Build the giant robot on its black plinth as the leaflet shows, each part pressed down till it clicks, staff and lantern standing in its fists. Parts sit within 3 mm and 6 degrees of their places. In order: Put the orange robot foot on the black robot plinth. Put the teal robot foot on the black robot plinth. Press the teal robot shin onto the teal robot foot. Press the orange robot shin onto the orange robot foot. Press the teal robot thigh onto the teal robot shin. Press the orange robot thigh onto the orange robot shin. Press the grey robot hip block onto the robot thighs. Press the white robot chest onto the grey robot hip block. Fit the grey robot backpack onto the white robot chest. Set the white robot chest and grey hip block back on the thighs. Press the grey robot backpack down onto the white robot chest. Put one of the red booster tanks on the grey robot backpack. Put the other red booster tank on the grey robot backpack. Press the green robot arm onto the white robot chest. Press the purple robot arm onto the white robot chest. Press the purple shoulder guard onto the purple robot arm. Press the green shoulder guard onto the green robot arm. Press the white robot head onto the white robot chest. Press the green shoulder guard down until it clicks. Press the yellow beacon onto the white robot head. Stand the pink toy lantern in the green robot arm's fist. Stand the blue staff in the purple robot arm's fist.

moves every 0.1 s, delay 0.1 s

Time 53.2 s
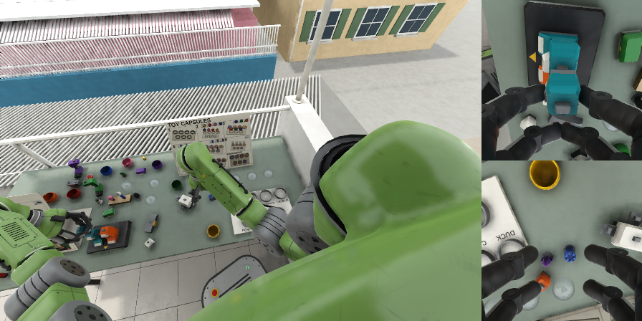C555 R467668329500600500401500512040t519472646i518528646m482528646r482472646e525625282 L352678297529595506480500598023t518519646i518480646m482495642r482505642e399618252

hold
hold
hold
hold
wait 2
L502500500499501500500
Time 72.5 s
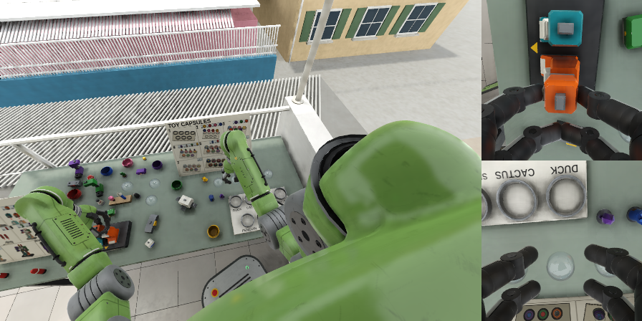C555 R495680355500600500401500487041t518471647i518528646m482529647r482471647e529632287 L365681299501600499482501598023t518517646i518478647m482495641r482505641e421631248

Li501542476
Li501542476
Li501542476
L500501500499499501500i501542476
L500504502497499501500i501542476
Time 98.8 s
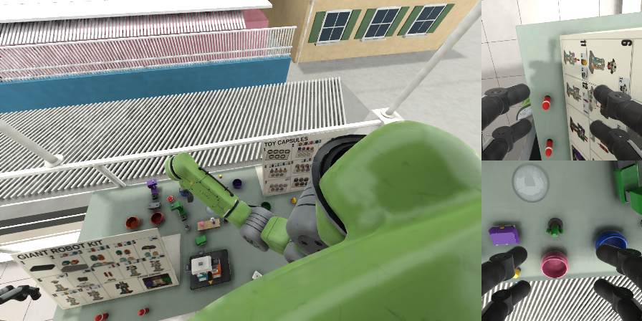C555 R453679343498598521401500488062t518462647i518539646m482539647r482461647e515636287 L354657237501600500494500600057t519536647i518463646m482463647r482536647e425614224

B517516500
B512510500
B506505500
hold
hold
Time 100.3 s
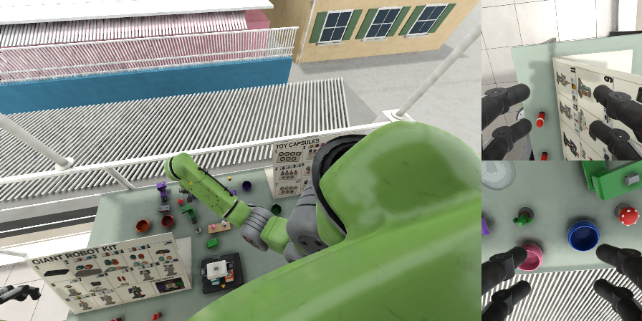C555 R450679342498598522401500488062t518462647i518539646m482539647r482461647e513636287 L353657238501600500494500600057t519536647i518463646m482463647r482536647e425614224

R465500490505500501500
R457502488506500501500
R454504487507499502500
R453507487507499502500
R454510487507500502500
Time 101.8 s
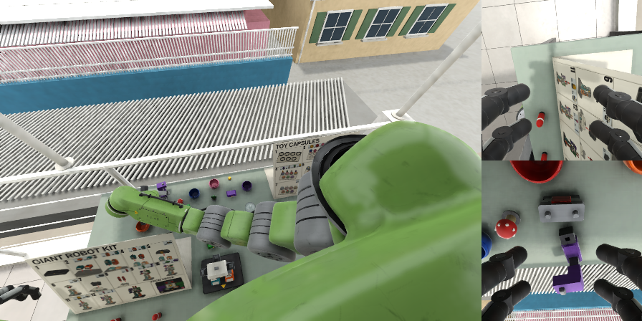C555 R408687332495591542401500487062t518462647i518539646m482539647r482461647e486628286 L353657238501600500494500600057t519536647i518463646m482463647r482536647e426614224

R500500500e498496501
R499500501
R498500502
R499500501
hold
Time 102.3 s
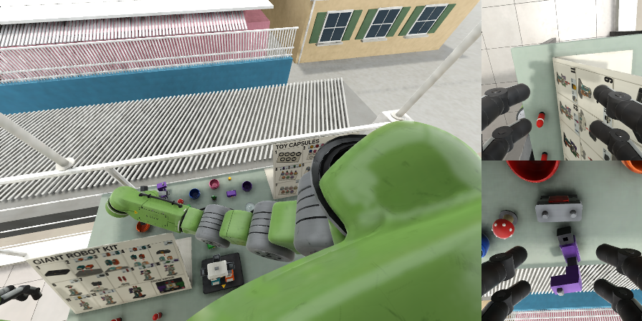C555 R407688333495591542401500487062t518462647i518539646m482539647r482461647e485627287 L353658238501600500494500600057t519536647i518463646m482463647r482536647e426614224

R502499499
R504499499
R505498498
Re502484499
R503498499
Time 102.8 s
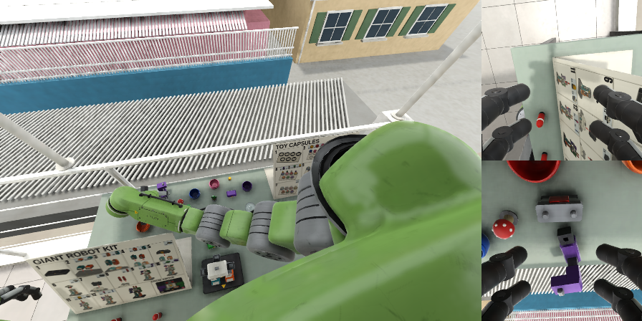C555 R408688332495591542401500487062t518462647i518539646m482539647r482461647e486628286 L353657238501600500494500600057t519536647i518463646m482463647r482536647e426614224

hold
hold
hold
R506496502t500498500i500501500m500502500r500498500
R511491505500500499500
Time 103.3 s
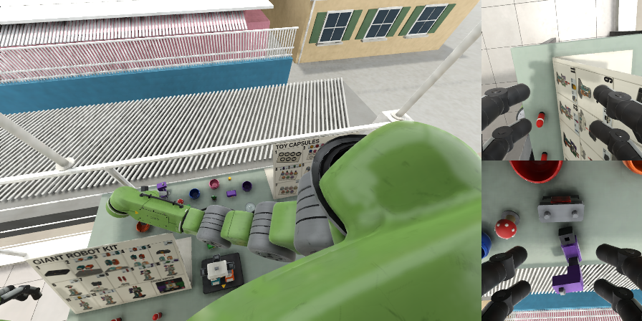C555 R409687332495591542401500487062t518461647i518539646m482539647r482461647e487628286 L353658238501600500494500600057t519536647i518463646m482463647r482536647e426614224

R517486508500501497500
R521483511501501496500i500501500
R519486510501501497500
R515491507500502497500
R508495504500501498500
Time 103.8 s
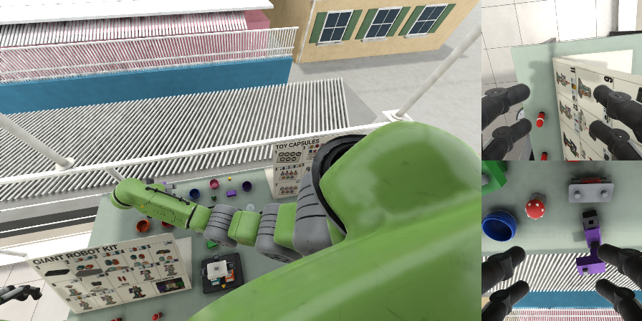C555 R417681337500591542401505489064t518460647i518540646m482540647r482460647e491629287 L353657238501600500494500600057t519536647i518463646m482463647r482536647e426614224

R503498501
hold
hold
B500501500
B501508500
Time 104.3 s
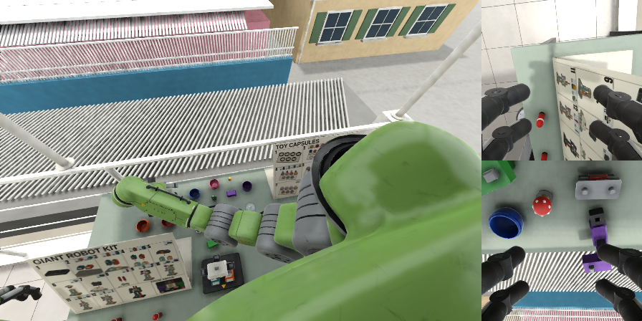C555 R418680338501591542401506489064t518460647i518540646m482540647r482460647e491629287 L353657238501600500494500600057t519536647i518463646m482463647r482536647e426614224

B501519500
B502527500
B502527500
B501518500
hold
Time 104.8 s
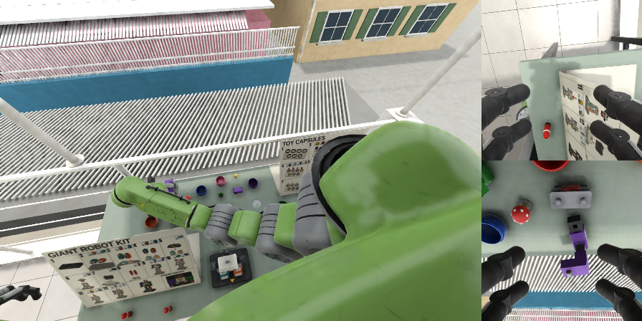C555 R419681338501590543401507489064t518460647i518540646m482540647r482460647e493629289 L354658238502600500494500600057t519536647i518463646m482463647r482536647e428614225

hold
hold
hold
hold
hold
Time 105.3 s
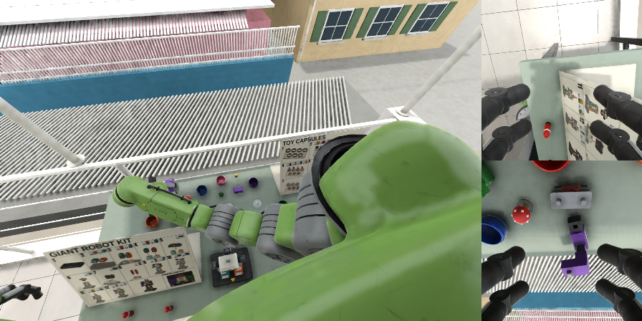C555 R417680337500591542401506489064t518460647i518540646m482540647r482460647e488629286 L352657237501600500494500600057t519536647i518463646m482463647r482536647e423614223

hold
hold
hold
hold
L504498501
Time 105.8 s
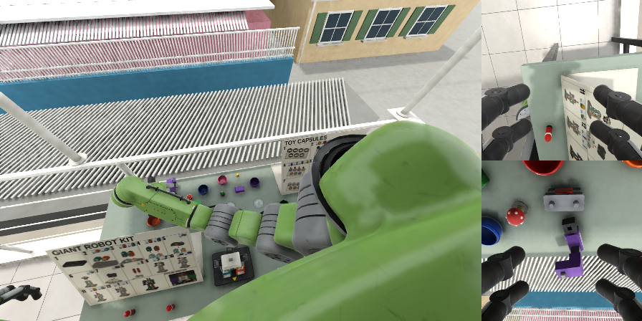C555 R418680338501591543401506489064t518460647i518540646m482540647r482460647e491629287 L353657238501600500494500600057t519536647i518463646m482463647r482536647e427614224

R500501500
R497503500
R496504501501500499500
R497506502
R499507502
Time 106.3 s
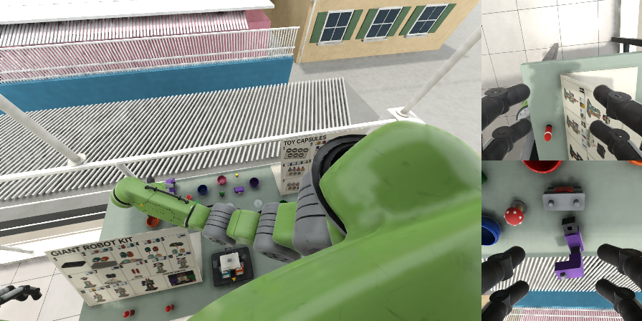C555 R416683338502590543401507489064t518460647i518540646m482540647r482460647e489628288 L353658238501600500494500600057t519536647i518463646m482463647r482536647e426614224

R502507501
R503507500
R503507499
R503506497
R504505497
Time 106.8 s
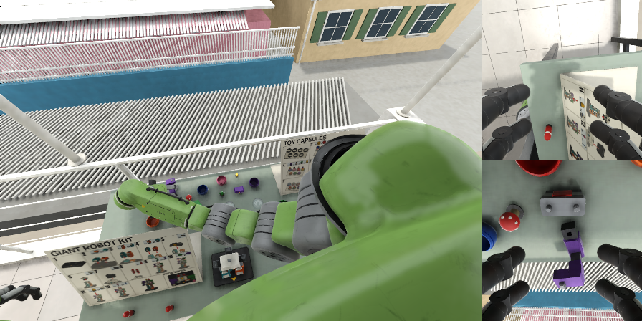C555 R417687338502590543401507489064t518460647i518540646m482540647r482460647e489629288 L353658238501600500494500600057t519536647i518463646m482463647r482536647e426614224

R504503497499500501500
R503501498
hold
hold
hold
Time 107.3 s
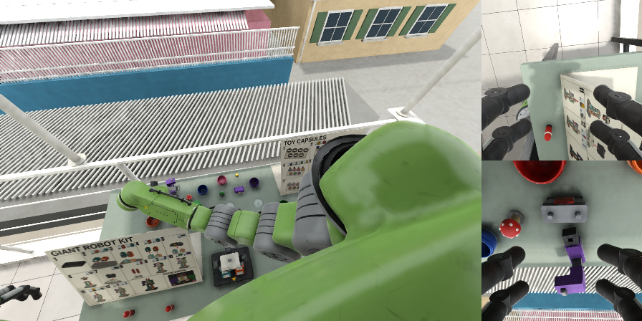C555 R417688337501591542401506489064t518460647i518540646m482540647r482460647e491630287 L353658238501600500494500600057t519536647i518463646m482463647r482536647e426614224

R502498501t500501500i500499500m500499500r500501500
R503492503t500503500i500496500m500496500r500504500
R505483506499500500500t500507499i500490499m500490499r500510499
R509470512498500501500t501500500i500500501m500499500r500501500
R512460518497500501500t500498500i500503500m500503500
R513454521496500501500m500505500r500495500
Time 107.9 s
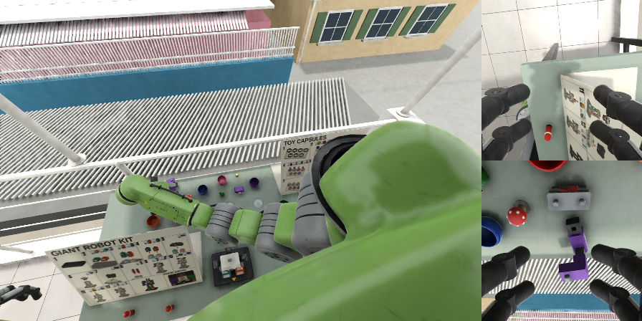C555 R420678341500591541401505489057t519463647i518536647m482535647r482465647e492629290 L353658238501600500494500600057t519536647i518463646m482463647r482536647e426614224

R513456521496500501500i500502500
R511466517497500500500
R507478511498500500500
R504489505
hold
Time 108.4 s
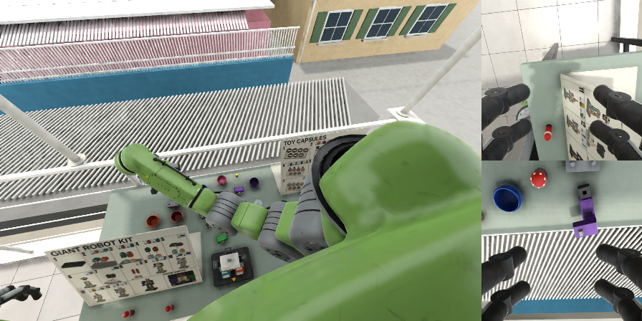C555 R424661350498594535401503488062t518461647i518539647m482539646r482461647e492624294 L353658237501600500494500600057t519536647i518463646m482463647r482536647e426614224

R502499500500500499500
hold
hold
B500501500
B496508500
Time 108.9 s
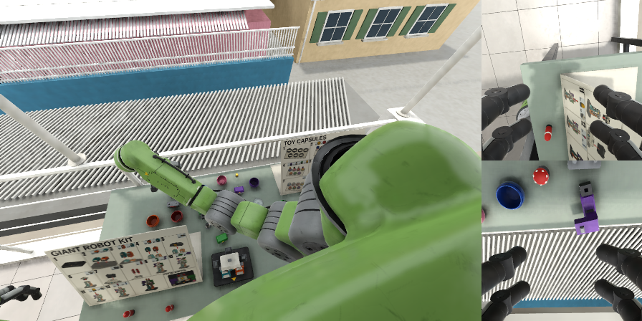C555 R425661350499594535401504488062t518461647i518539647m482539646r482461647e492624295 L353658237501600500494500600057t519536647i518463646m482463647r482536647e426614224

B489520500
B483533500
B479541500
B478542500
B480538501
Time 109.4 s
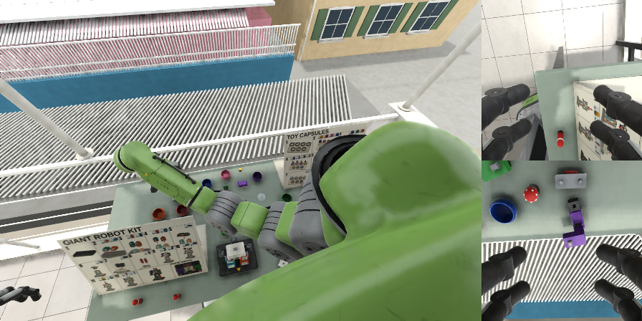C555 R424661349499594535401503488062t518461647i518539647m482539646r482461647e490624291 L352657236501600500494500600057t519536647i518463646m482463647r482536647e424614220

B486528501
B493515500
hold
hold
hold
